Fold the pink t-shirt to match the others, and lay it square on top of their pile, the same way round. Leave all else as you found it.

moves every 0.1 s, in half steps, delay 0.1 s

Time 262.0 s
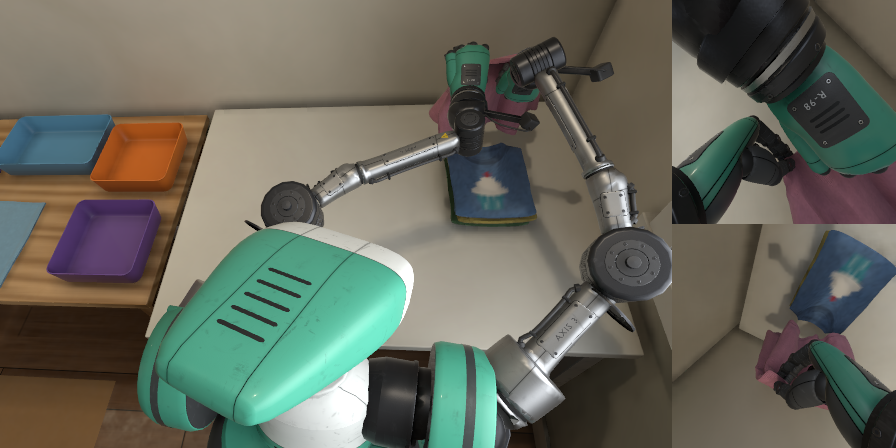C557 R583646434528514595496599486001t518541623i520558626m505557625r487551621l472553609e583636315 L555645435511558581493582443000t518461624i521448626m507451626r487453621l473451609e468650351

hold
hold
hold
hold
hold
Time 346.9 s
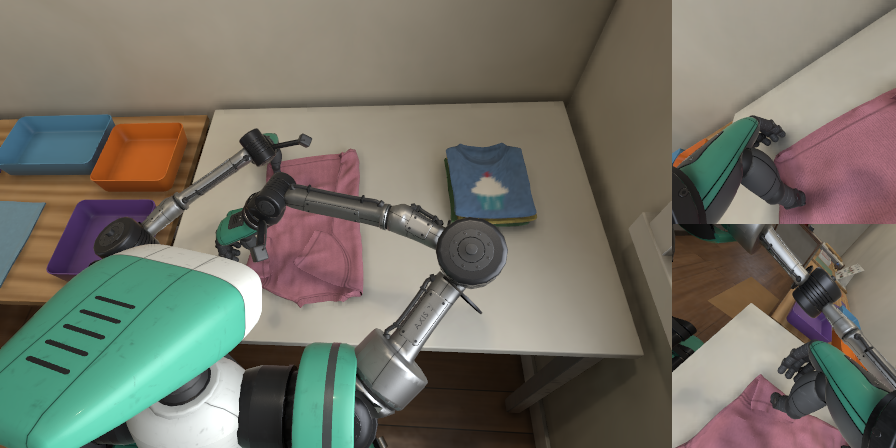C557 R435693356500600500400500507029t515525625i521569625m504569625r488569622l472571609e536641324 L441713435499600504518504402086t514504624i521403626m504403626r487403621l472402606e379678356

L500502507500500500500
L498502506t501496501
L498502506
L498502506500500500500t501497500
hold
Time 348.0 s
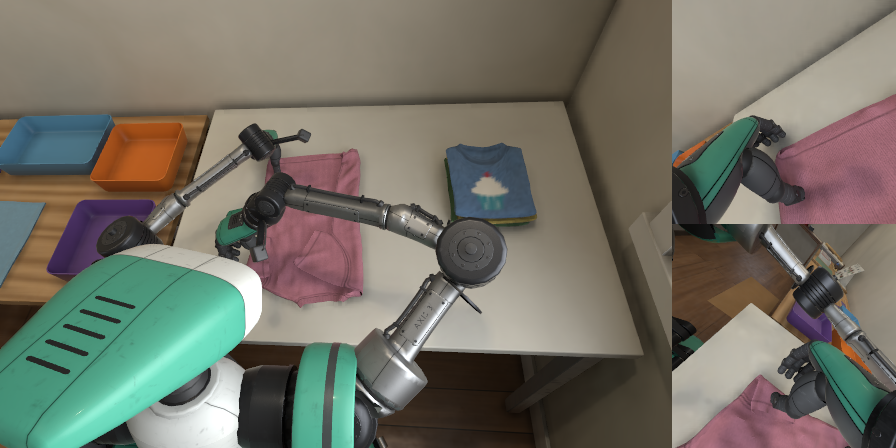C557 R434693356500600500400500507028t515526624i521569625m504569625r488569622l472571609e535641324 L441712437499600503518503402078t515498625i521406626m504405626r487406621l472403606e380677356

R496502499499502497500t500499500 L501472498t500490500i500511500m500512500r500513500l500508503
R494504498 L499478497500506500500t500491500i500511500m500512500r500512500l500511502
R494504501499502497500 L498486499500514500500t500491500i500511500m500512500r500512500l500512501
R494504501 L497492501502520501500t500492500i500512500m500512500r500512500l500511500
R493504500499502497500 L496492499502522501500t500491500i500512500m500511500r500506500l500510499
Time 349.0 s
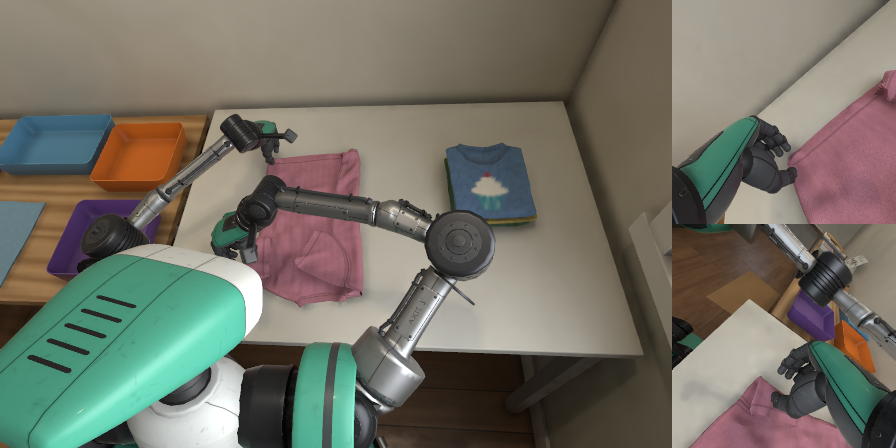C557 R432696357504600499401504510027t515526624i521568625m504568625r488568622l472571609e532639327 L440705437498600504487504401022t515472624i521435625m504435625r487434621l472431609e373675357

R493506500499502497500 L496492499500532500500
R493506500501502496500 L496494499501534503500t500501501
R494506501 L494494498501534503500i500499500
R494508501499504497500 L496494499502536501500m500500501
R496508499499504497500 L496494499500536500500
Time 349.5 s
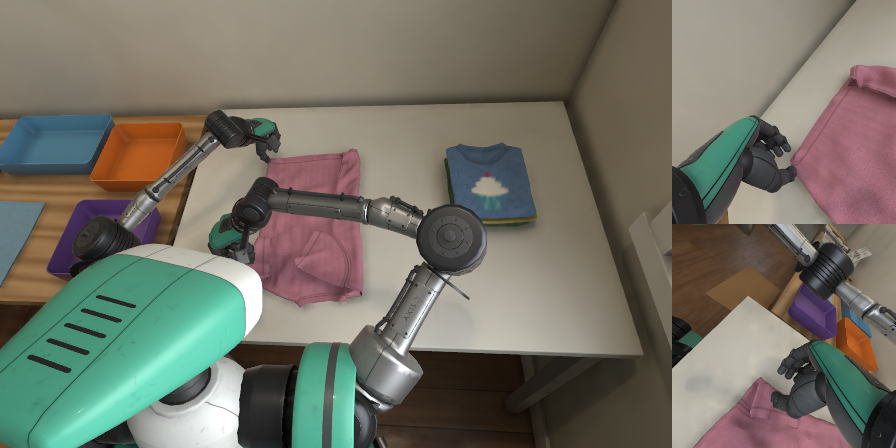C557 R430698357507600499401507513027t515526624i521568625m504568625r488568622l472571609e529637328 L439703437498600506458504409022t515472625i521435625m504434625r487434621l472432609e368676356

R494508498 L496496499499536502500
R494508498499502497500 L496498499501536503500
R496510499501504496500 L496500499501536503500
R497510501501504496500 L496498499500538500500
R496510499 L496498499500538500500
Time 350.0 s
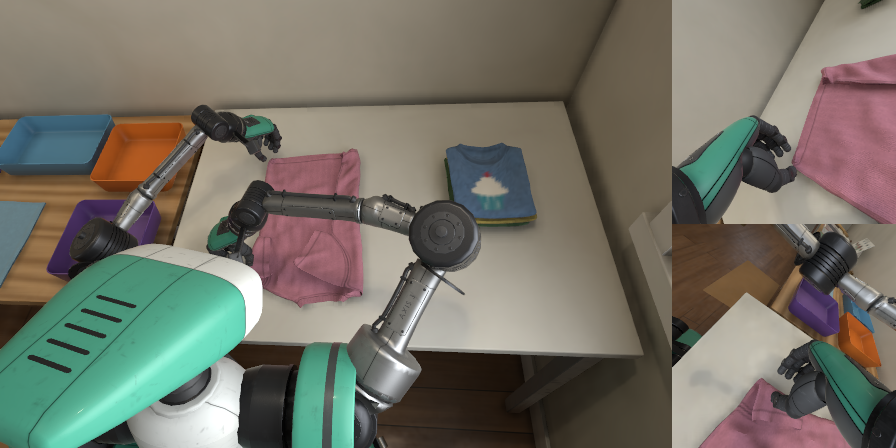C557 R429700357510600499402510515027t515526624i521568625m504568625r488568622l472571609e527636329 L438703437498600506434503425022t515472625i521435625m504434626r487434621l472432609e367676356

R496510499499502497500 L496500499502536501500
R497510501499502497500e493504507 L497502501502536501500
R498508499499504497500e496506507 L497504501500536500500
R498508499499504497500e500510507 L496504499500534500500
R498508499501502496500e497518512 L496504499502532501500
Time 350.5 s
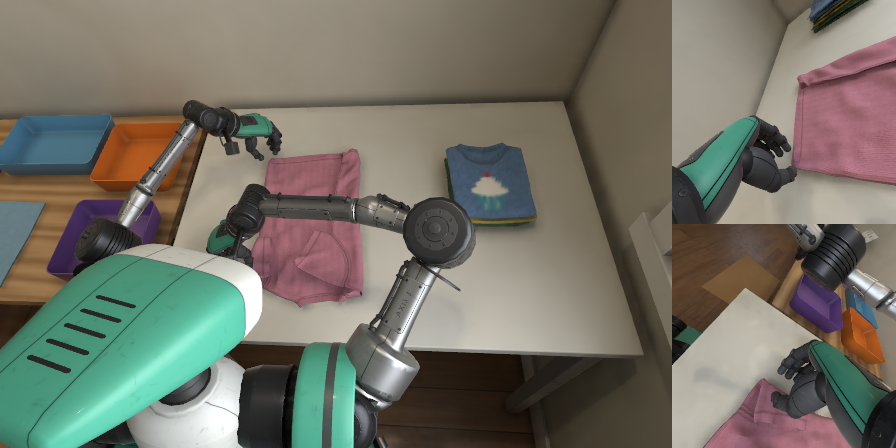C557 R428702357512599497402513518027t515526624i521568625m504568625r488568622l472571609e525637331 L437704437500600507412504452022t515472625i521435625m504434626r487434621l472432609e370676356

R500510500 L496506499502532501500
R500510500 L497508501500530500500
R501510498 L499506502500528500500
R501510498 L497506501500526500500
R500510500 L497506501502526501500
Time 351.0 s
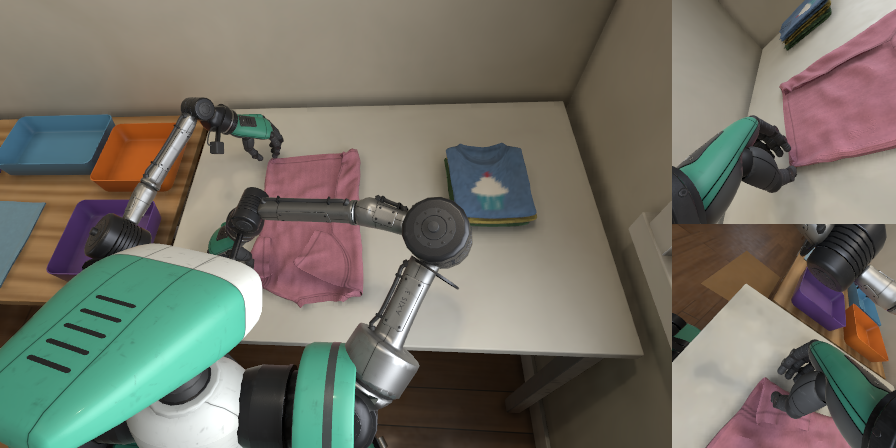C557 R428705357514599498403514518027t515526624i521568625m504568625r488568622l472571609e525639332 L436706437502600507403504476022t515472625i521435625m504434626r487434621l472432609e377673357

R500510500e502510504 L496506502502524501500
R498510499e501512506 L498506503501520503500
R498510499e502508504 L499504502500516500500
R500508500e501506503 L501506498500510500500
R501510498e501508503 L499510497
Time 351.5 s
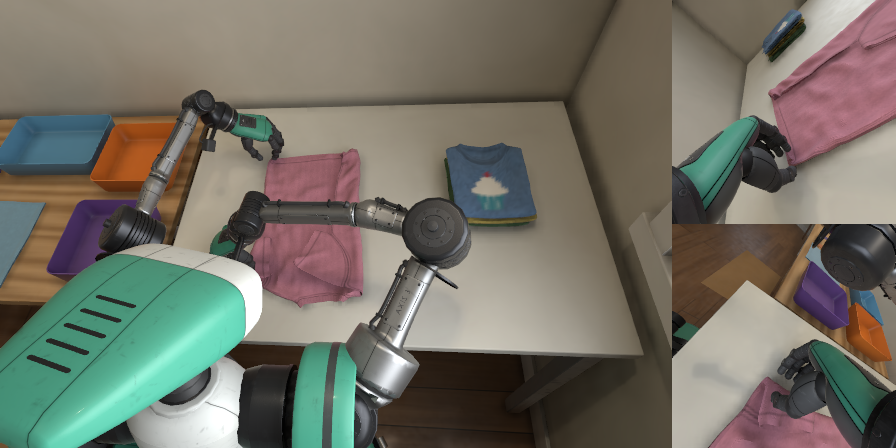C557 R428708357514599498403514518027t515526624i521568625m504568625r488568622l472571609e525641333 L436707438503600507400504492022t515472625i521435625m504434626r487434621l472432609e387667356

R500510500e501508503 L498514499
R500508500e501506503 L499514502
R500506500 L500518500
R501506498 L501514498
R499508497 L498516499
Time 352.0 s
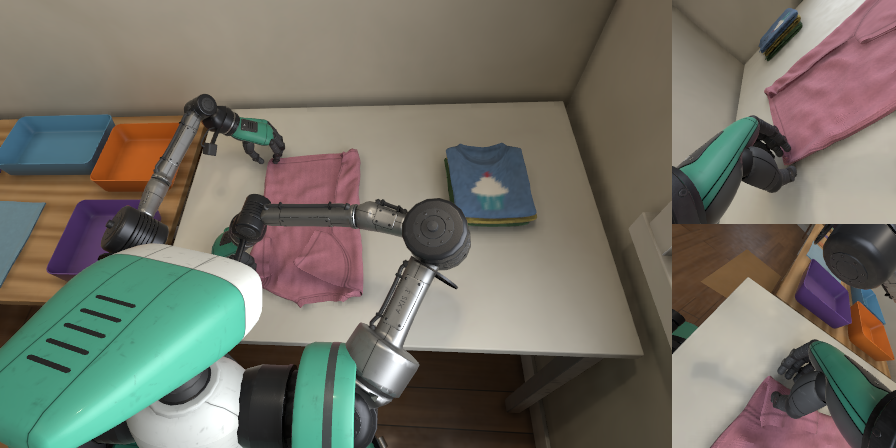C557 R428710357514599498403514518027t515526624i521568625m504568625r488568622l472571609e525643334 L436711437503600507400503492022t515472625i521435625m504434626r487434621l472432609e386669356

R498506499 L499512502
hold
L501502498
hold
hold
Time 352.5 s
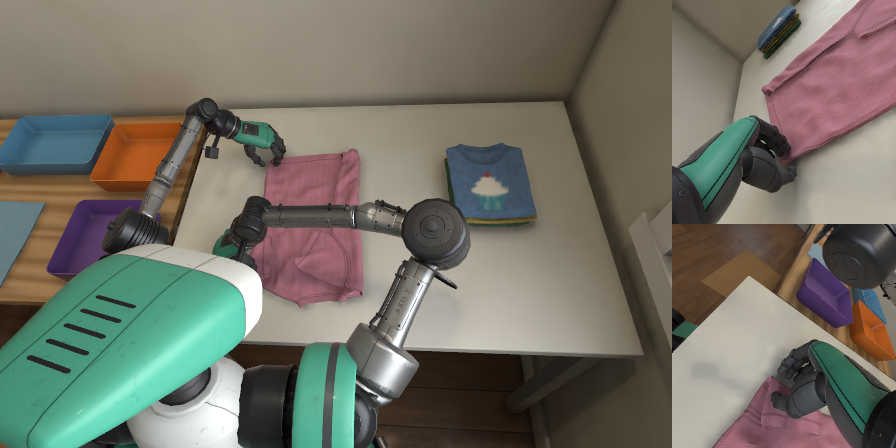C557 R428711357514599498403514518027t515526624i521568625m504568625r488568622l472571609e525643334 L435713438503600507400503492022t515472625i521435625m504434626r487434621l472432609e386670356

R500500500
hold
R500502500 L500502500
R501504498 L500504500
R501506498 L500504500
R502506501 L500506500
R502506501
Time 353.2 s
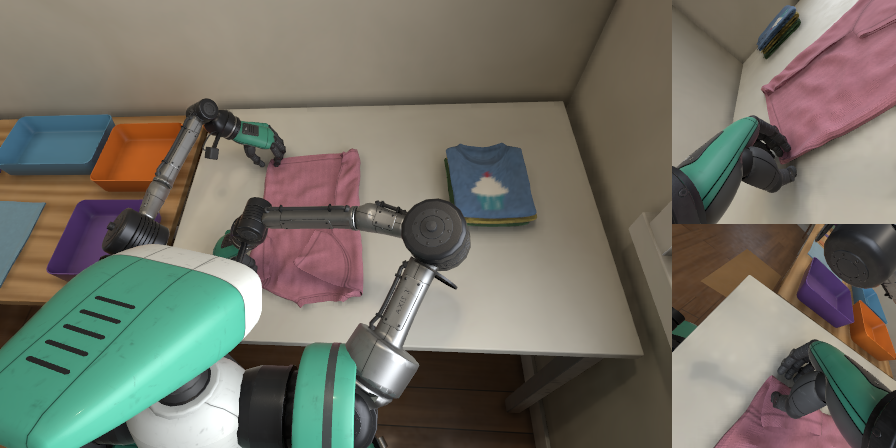C557 R428712357513599498403514518027t515526624i521568625m504568625r488568622l472571609e525643334 L435713438503600508400504492022t515472625i521435625m504434626r487434621l472432609e387670356

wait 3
L500508500
hold
L500506500
Lt501501499
hold
hold
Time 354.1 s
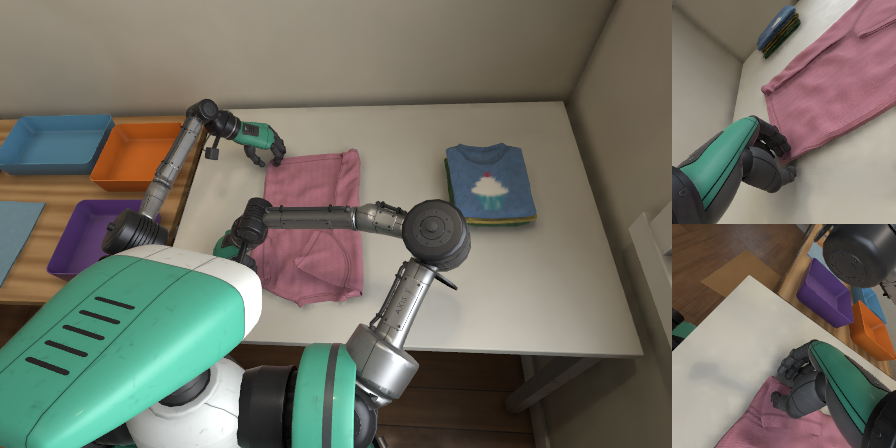C557 R428712357513599498403513518027t515526624i521567625m504568625r488568622l472571609e525643334 L436714437503600508400504492022t515472624i521435625m504435626r487434621l472432609e386671356

hold
Lt500500501
Rt500502500i499498500m500498500r500496500l500497500 Li500501501m500503500r500502500l500503500
R504504501t500505500i500496500m500496500r500494500l500495500 L502506501t500497501i500504501m500506500r500505500l500505500
R507504500i500496500m500496500r500494500l500495500 L503506502t500495500i500505500l500505500
R508504498t500504500i500496500m500496500r500494500l500495500 L506506502t500494500i500507500m500506500r500505500l501505500
R508502498t500504500i500496500m500496500r500494500l500494500 Lt500494500i500507500m500506500r500505500l501505500
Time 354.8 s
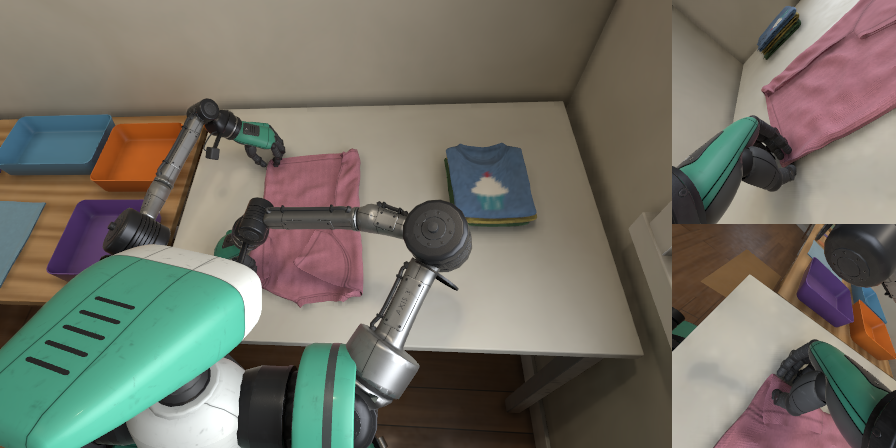C557 R429712357513599498403513518019t515530624i521564625m504564625r488562622l472565609e526643334 L436713438503600508400504492014t515469625i521439626m504440626r487439621l472437609e387670356

R508502498t500504500i500496500m500496500r500494500l501494500 L503504502t500495500i500506500m500506500r500505500l500505500
R507502500t500504500i500496500m500496500r500494500l501494500 L503506502t500495500i500507500m500506500r500505500l500505500
R507502500t500504500i500496500m500496500r500494500l500494500 L506506499t500495500i500507499m500506500r500505500l500505500
R506504499t500505500i500496500m500496500r500494499l500495500 L504506498t500494499i500507498m500506499r500505500l500505500
R506504499t500505500i500495500m500495500r500494499l500495500 Lt500493499m500505499r500505500l500505500
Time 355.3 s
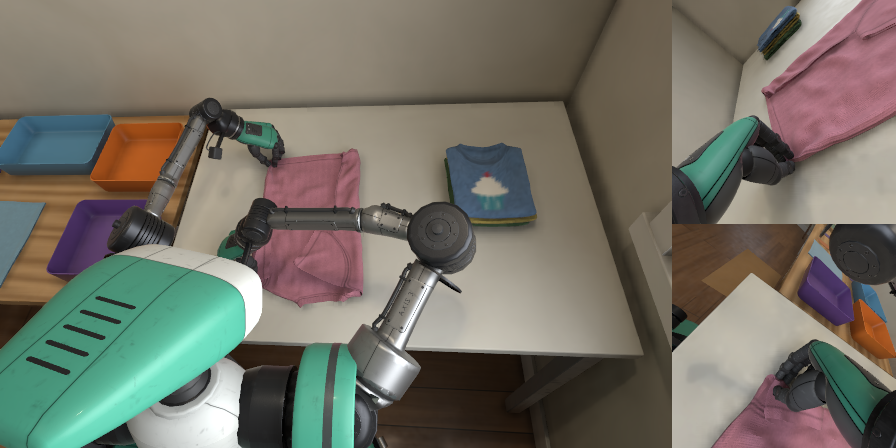C557 R431712357513599498403514518007t515536625i521558625m504558625r487553622l472556609e527643333 L438713437503600507400504493000t515464625i521449626m504449626r487447622l472445609e391668356

R506502499t500505500i500495500m500495500r500495500l500494500 L500506500i500502499m500502499r500506500l500505500
R506502499t500506500i500495500m500495500 Lt501485495i499507497m501504498
Rt500507499i500494499m500494499 Lt503474489i498514494m501507496
Rt500508499i500493498m500494499 Lt504467484i498518492m501510495
Rt500503499i500495499m500494499
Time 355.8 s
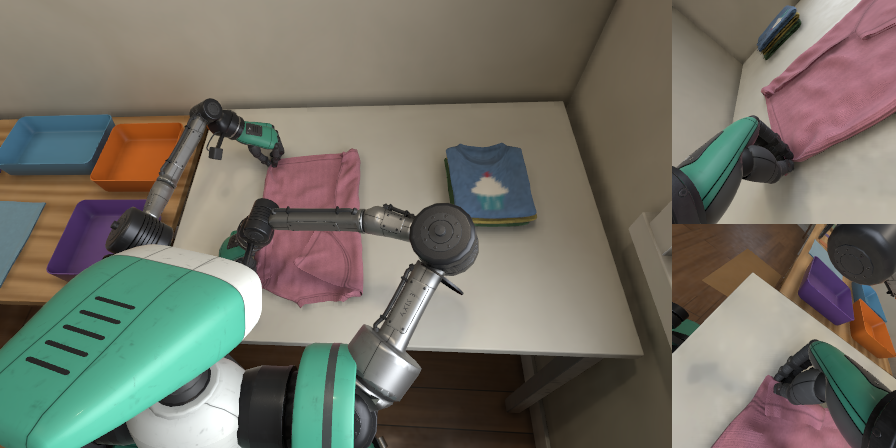C557 R431712356514599498403514518000t515539626i522554626m504552626r487547622l472549609e528643332 L438713437503600507400504492000t514461625i520449626m503451626r487453622l472451609e389669356

Rt500509497i499494498m500497498
Rt502522492i498488496m500494497 L502504501i499518492
R506494502499502502500t503533486i498483493m501492495 L503498502502500501500
R511480502500502507500t504535484i498481492m501491495 L506490502
R512468503501502510500 L508482503502500504500i499519492e522478493
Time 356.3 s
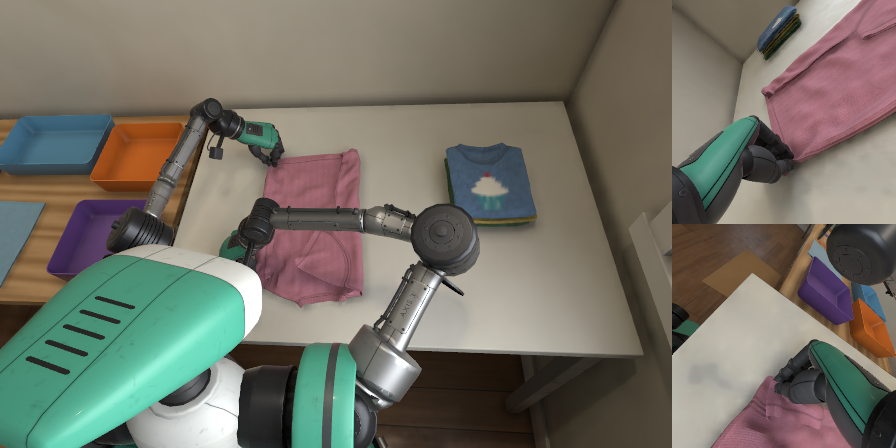C557 R432711356513599498403513519000t514541625i519553626m504552626r487547622l472549609e528643332 L438713438503600508400503492000t514460625i520449626m502452625r487453622l472451609e390669356

R516462501501500513500 L512474500504500505500e537464491
R522462500502498516500m501490495 L514472500507500504500t504469485e525476495
R526466500503498517500 L515472503507500504500e497494498
R528470501502496516500 L518476502509500504500e474512507
R531474501501494517500 L519482500511498502500e459522511
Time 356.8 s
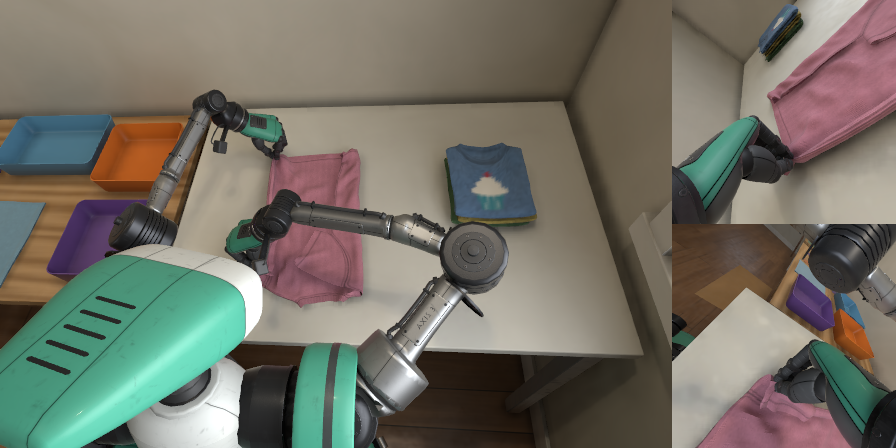C557 R437702357500600500402500518000t515542625i522552626m505552626r487547622l472549609e537646325 L441707438499599513400500493000t514460625i520450626m502453625r487453622l472451609e394664355

R533474500502494518500 L523480498512498500500e462520506
R537480498503494517500 L527484496510498499500e478516505
R537484498502494516500 L528486497510498499500e489510502
R537490498500496514500 L527488499509496501500e494506501
R534494499501496513500 L524490499509498501500e497502501
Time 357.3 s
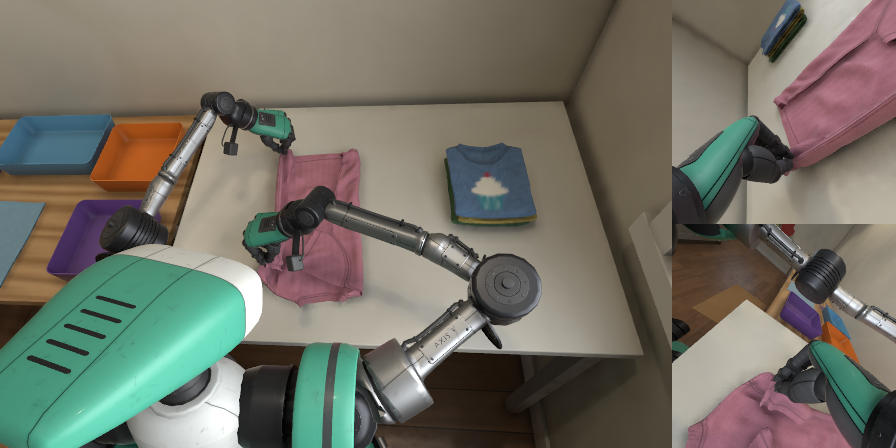C557 R445697357486599501402486513000t515542625i522552626m505552626r487547622l472549609e548653315 L447703439498598521400500491000t514460624i520450626m502453625r487453622l472451609e387668356

R531496496501496510500 L523494498507498500500e500504500
R520498499500498507500 L516496498
L507498497503500499500
hold
L497500501
